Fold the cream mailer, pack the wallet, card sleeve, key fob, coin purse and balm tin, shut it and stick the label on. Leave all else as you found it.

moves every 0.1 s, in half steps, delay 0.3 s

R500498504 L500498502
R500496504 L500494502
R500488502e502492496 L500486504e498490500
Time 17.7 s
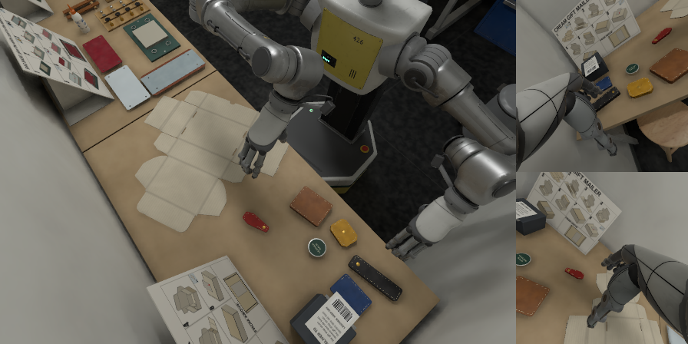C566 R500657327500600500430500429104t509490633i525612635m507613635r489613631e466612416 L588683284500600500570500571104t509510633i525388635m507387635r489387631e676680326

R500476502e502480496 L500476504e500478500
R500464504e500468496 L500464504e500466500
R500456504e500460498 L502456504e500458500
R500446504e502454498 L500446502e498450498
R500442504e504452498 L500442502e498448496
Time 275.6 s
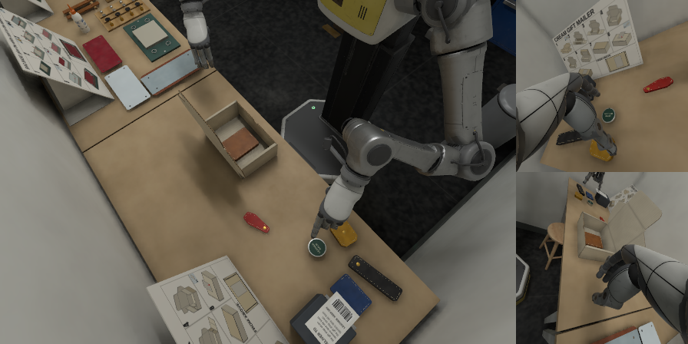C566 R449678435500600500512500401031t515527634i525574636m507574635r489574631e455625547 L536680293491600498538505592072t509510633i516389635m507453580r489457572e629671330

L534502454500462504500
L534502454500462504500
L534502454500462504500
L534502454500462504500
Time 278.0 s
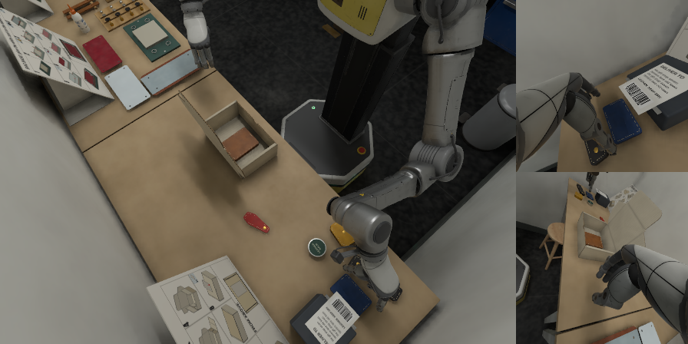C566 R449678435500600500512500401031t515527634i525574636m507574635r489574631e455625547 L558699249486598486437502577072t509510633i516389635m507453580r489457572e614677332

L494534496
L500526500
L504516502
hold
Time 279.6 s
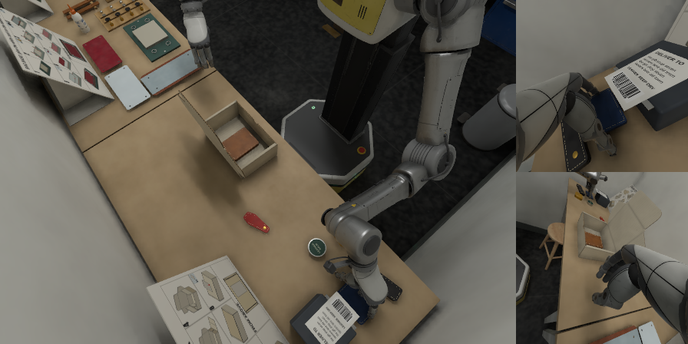C566 R449678435500600500512500401031t515527634i525574636m507574635r489574631e455625547 L555709246483598486437500577075t509510633i516386634m507453580r489457572e611678333

L504500500
L506488498e503490488
L513484487502498500500
L517482477496496496500
L513486483i500496499
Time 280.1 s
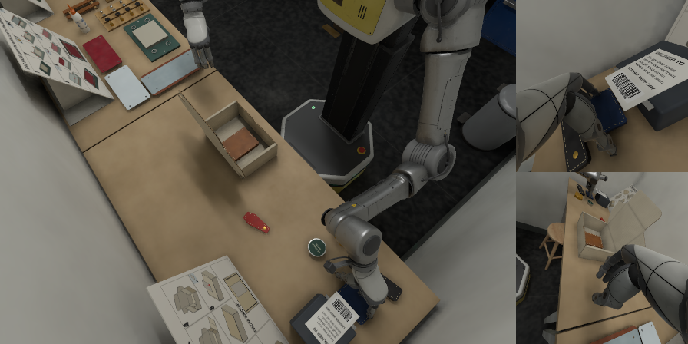C566 R449678435500600500512500401031t515527634i525574636m507574635r489574631e455625546 L556709246483598487437500577073t509510633i516389635m507453580r489457572e612678332

L506492494i501494498
L502498500
hold
Li500496499
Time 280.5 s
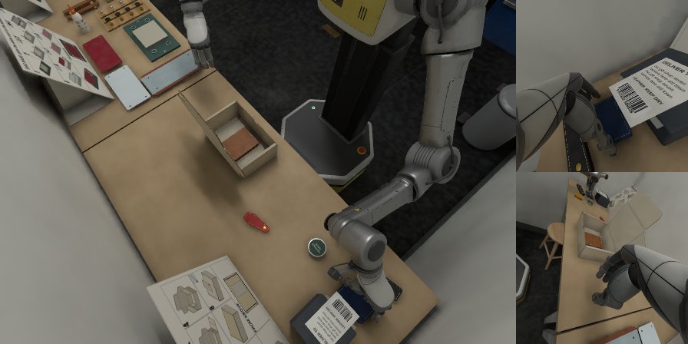C566 R449678435500600500512500401031t515527634i525574636m507574635r489574631e455625547 L558706242485598485435502576072t509510633i516392635m507453580r489457572e612676330

hold
hold
L500498504
hold
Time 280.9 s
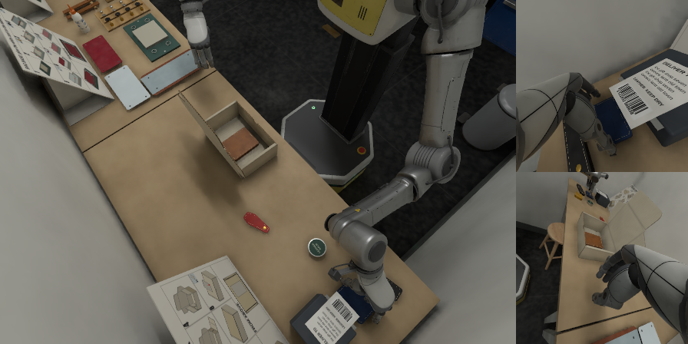C566 R449678435500600500512500401031t515527634i525574636m507574635r489574631e455625547 L558706242485598485435502576073t509510633i516389635m507453580r489457572e612676330

hold
L502500500
hold
L502506502
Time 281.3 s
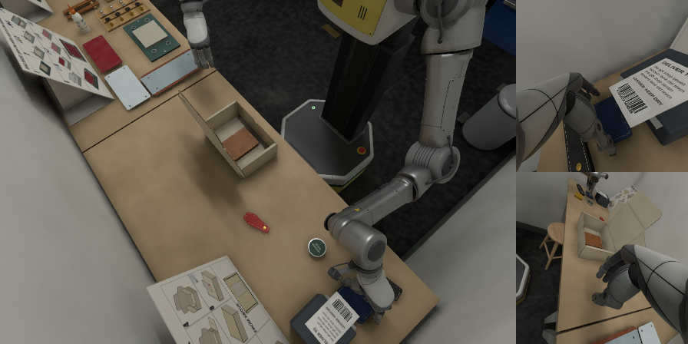C566 R449678435500600500512500401031t515527634i525574636m507574635r489574631e455625547 L558706243485598485435502576074t509510633i516388634m507453580r489457572e612676330

L500518504
L500526504
L500522502
L502512502
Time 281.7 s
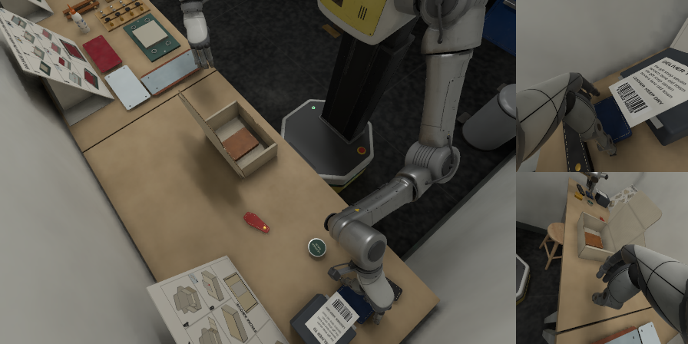C566 R449678435500600500512500401031t515527634i525574636m507574635r489574631e455625547 L558708243485598485435502576074t509510633i516388634m507453580r489457572e612676331

hold
Lt500499500
hold
hold
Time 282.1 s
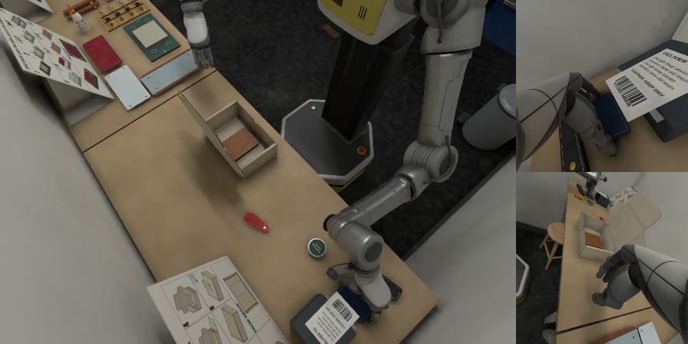C566 R449678435500600500512500401031t515527634i525574636m507574635r489574631e455625547 L558711243485598486435501576074t509511633i516388634m507453580r489457572e611677332

Lt501493501i500503501
Lt502490501i500507501
L502504500i500510501
Li500505500
Lt501493502i500502501
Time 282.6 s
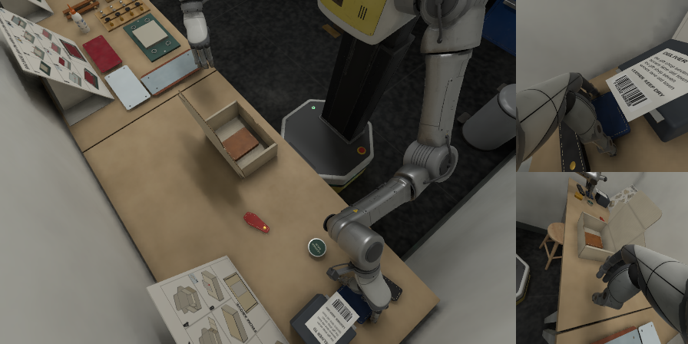C566 R449678435500600500512500401031t515527634i525574636m507574635r489574631e455625547 L558711243485598486435501576073t509510632i516390635m507453580r489457572e611677332

Lt501485502i500511502m500500498r500499498
L504502498t501476502i501520502m500500496r500500497
L504494500t501472502i501522502r500500497
L506480502t501472502m500500497r500500497
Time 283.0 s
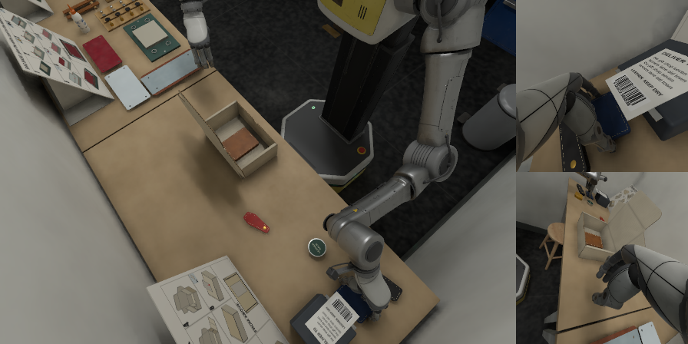C566 R449678435500600500512500401031t515527634i525574636m507574635r489574631e455625547 L557711243484598486435500576067t509507633i516394635m507453580r489457572e611677331

L512460507t501473501i500522501m500500497r500500497
L514458509t501475501m500500497r500500497
L508474506t501476501m500500497r500499497
L502492502t500476501m500500497r500499497
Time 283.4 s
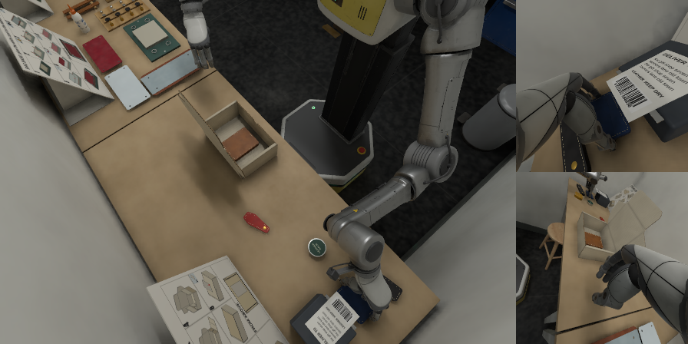C566 R449678434500600500512500401031t515527634i525574636m507574635r489574631e455625547 L558708243485598486435501576063t510504634i517395636m507453575r489456567e612677331

Lt500476501m500500497r500499497
Lt500476501m500500497r500499497
L509482516t500476501m500499497
L522454545t500476501r500499498e528502507
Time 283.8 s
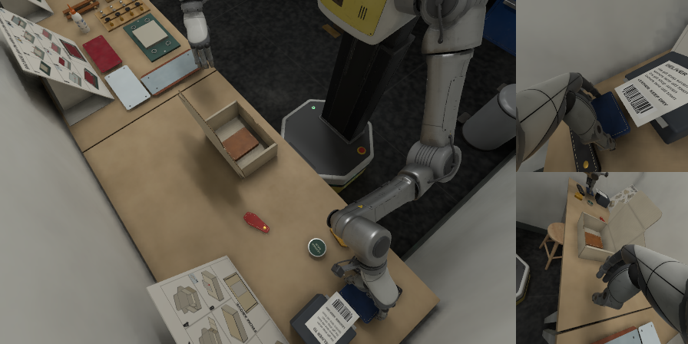C566 R449678435500600500512500401031t515527634i525574636m507574635r489574631e455625547 L559704244485598485435502576063t510504634i517395636m507452571r489455563e613676331

L525438565500506500500t500476501r500499499e542504510
L513440569500520498500t500476501
L499452566500532496500t500476501
L487460563500538494500t500476501
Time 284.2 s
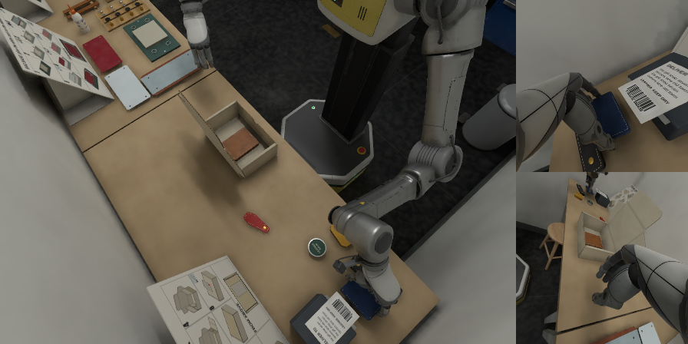C566 R449678435500600500512500401031t515527634i525574636m507574635r489574631e455625547 L562698249485598485436502576064t510504634i517396636m507452568r489454560e618677333

L481468565502540494500t500476501i500524502
L475472565502542494500t500476501e528494503
L469476567502542496500t500476501e524494501
L465482564500542496500t500476501i501524502e518494501
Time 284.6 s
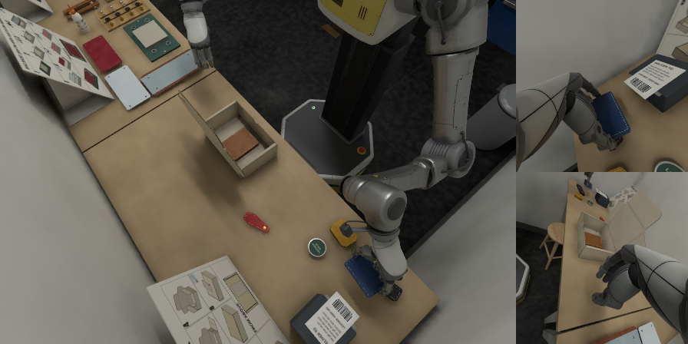C566 R449678435500600500512500401031t515527634i525574636m507574635r489574631e455625547 L560689263485598488454504589064t510504634i517396636m507452568r489454560e626677335

L461488564500542496500t500476501e512496501
L461490562502542496500t500476501e508496498
L459494562502542496500t500476501e506496498
L457494562502542498500t500476501e502496496
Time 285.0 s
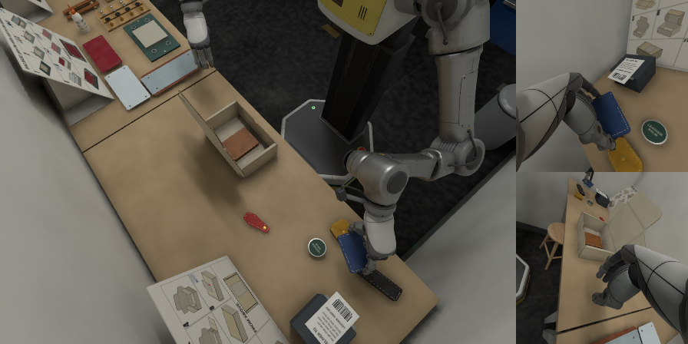C566 R449678435500600500512500401031t515527634i525574636m507574635r489574631e455625547 L554685276486599492482505598064t510504634i517395636m507452568r489454560e630676336

L455494562502542498500t500476501e498496494
L457494562500542496500t500476501e494496492
L459494560500542496500t500476501e494494492
L459494562502542496500t500476501e493492490
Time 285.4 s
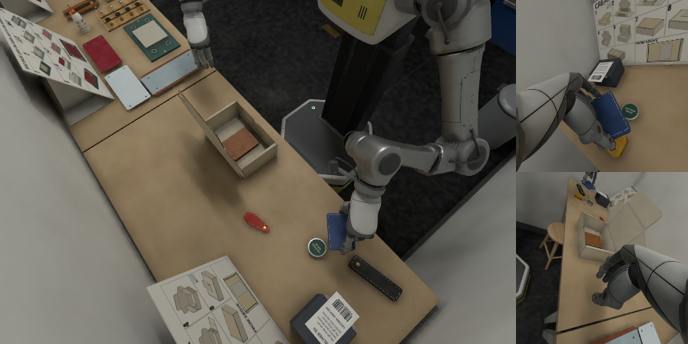C566 R449678435500600500512500401031t515527634i525574636m507574635r489574631e455625547 L545684288487599497511505599064t510504634i517395636m507452568r489454560e631676335

L459492562502542496500t500476501e489492487
L459492562500542498500t500476501e485492487
L457494562500542498500t500476501e483492485
L457494562502542496500t500476501
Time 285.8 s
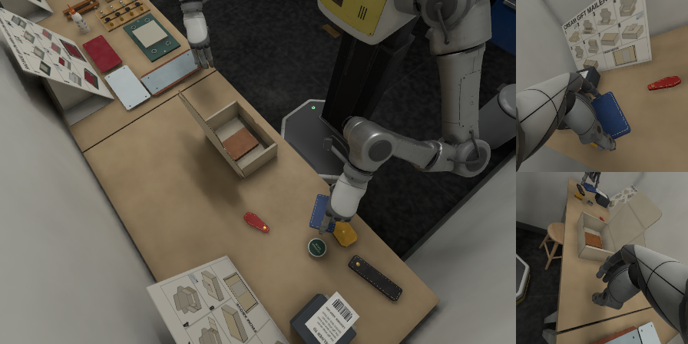C566 R449678435500600500512500401031t515527634i525574636m507574635r489574631e455625547 L537683299490599500535504593064t510504634i517395636m507452568r489454560e630675334

L459494558502542496500t500476501
L461496550502540500500t500476501
L464498546502540502500t500476501
L466498544500540502500t500476501
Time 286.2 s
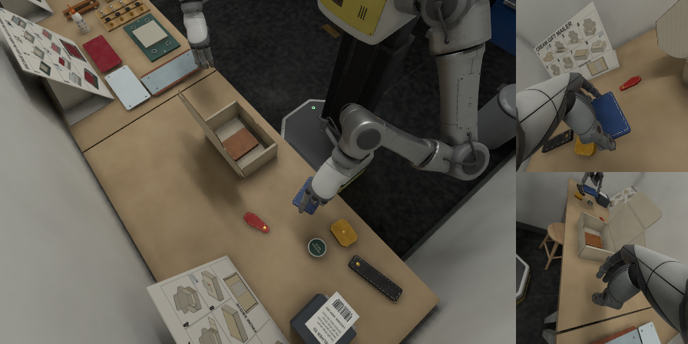C566 R449678435500600500512500401031t515527634i525574636m507574635r489574631e455625547 L527682313494600503564502577064t510504634i517395636m507452568r489454560e626672330

L464498542500540500500t500476501
L464498542502540500500t500476501
L462496542502540502500t500476501
L464498544502540502500t500476501
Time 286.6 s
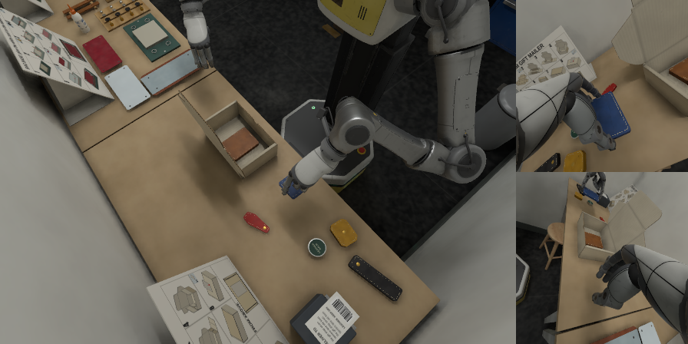C566 R449678435500600500512500401031t515527634i525574636m507574635r489574631e455625547 L520682323495600504583502556064t510504634i517395636m507452568r489454560e622671327

L464498542500540502500t500476501
L466498542500540500500t500476501
L466498542502540500500t500476501
L466498542502540502500t500476501
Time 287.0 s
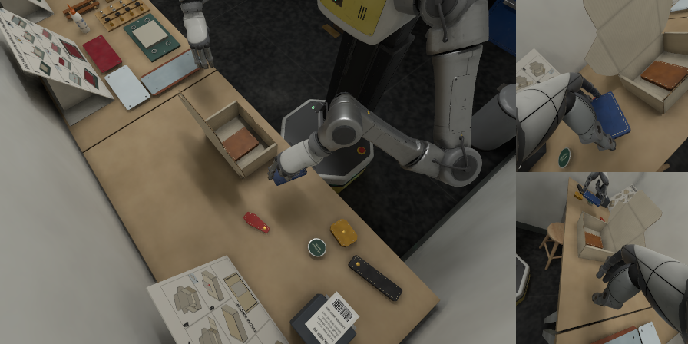C566 R449678435500600500512500401031t515527634i525574636m507574635r489574631e455625547 L512682331496600506595502531064t510504634i517395636m507452568r489454560e617669324

L464498542502540502500t500476501
L462500542500540502500t500476501
L460500540500540500500t500476501
L462502540502540500500t500476501
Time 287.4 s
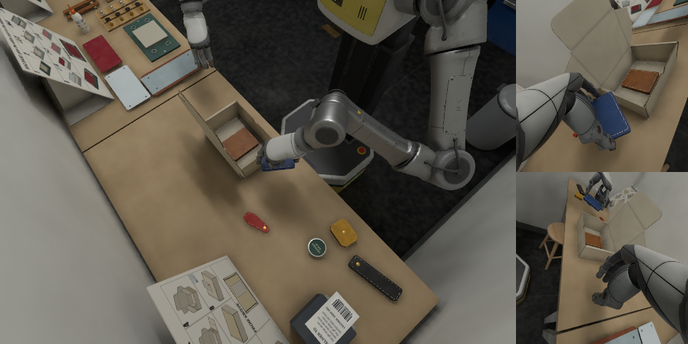C566 R449678435500600500512500401031t515527634i525574636m507574635r489574631e455625547 L504682340498600507600502504064t510504634i517395636m507452568r489454560e609666321

L462500540502540502500t499476501
L462500540502540502500t499476501
L460500538502538502500t499476501
L460502536500538500500t499476501
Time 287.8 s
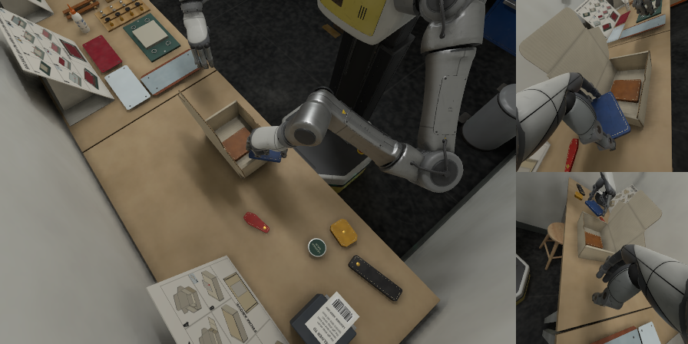C566 R449678435500600500512500401031t515527634i525574636m507574635r489574631e455625547 L496683348501600507597501475064t510504634i517395636m507452568r489454560e599663319

L460502538500540500500t499476501
L460502538500540500500t499476501i501525501
L460502540502538502500t499476501
L458502542500534502500t499476501i500524502
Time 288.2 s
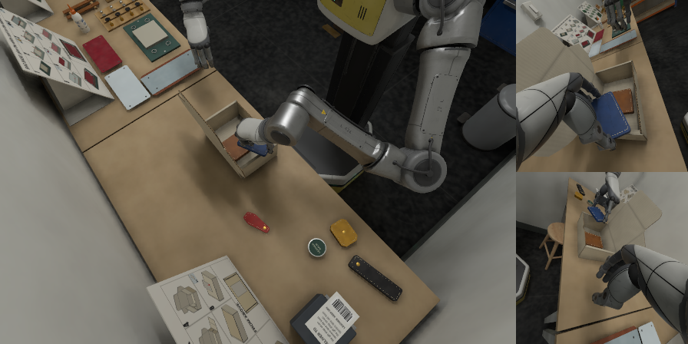C566 R449678435500600500512500401031t515527634i525574636m507574635r489574631e455625547 L488684355502600507586501450064t510504634i517395636m507452568r489454560e586660318

L458502542500524500500t499476501
L460502540500512500500t499476501
L471502529t500476501
Lt499476501
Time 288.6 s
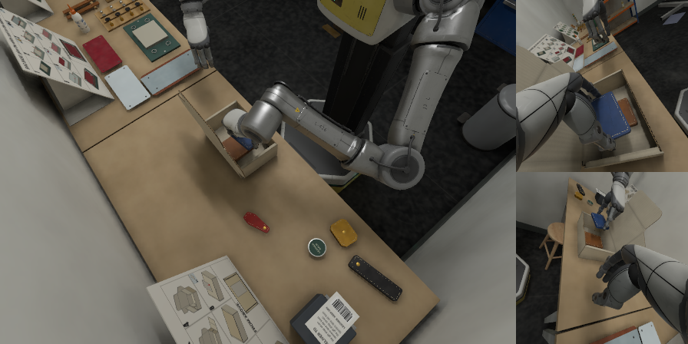C566 R449678435500600500512500401031t515527634i525574636m507574635r489574631e455625547 L479685364504600506570502429064t510504634i517396636m507452568r489454560e572657321

L500498502t499476501
Lt499476501
Lt499476501
Lt499476501
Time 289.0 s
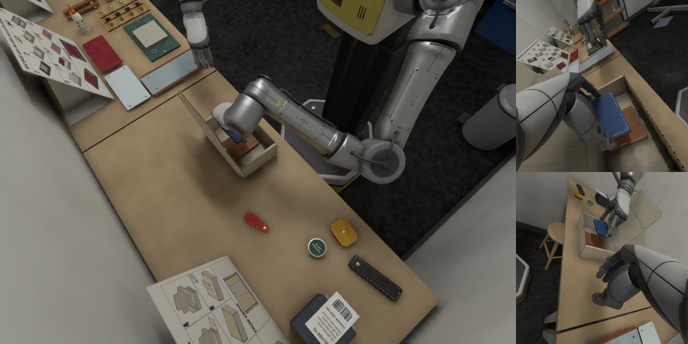C566 R449678435500600500512500401031t515527634i525574636m507574635r489574631e455625547 L473685368504600506568501427064t510504634i517396636m507452568r489454560e568657323

L504502500t499476501i501525501
L504528498t499476501
L504558494t499476501i501524501
L506574494t499475501
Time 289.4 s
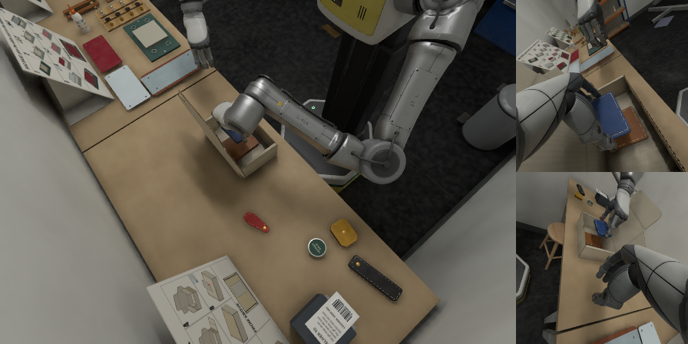C566 R449678435500600500512500401031t515527634i525574636m507574635r489574631e455625547 L473685368504600506568502427064t510504634i517396636m507452568r489454560e568657323

L506572496t499475501
L506556498t499476501
L504536498t499476501
L502516498t499475501e501512510
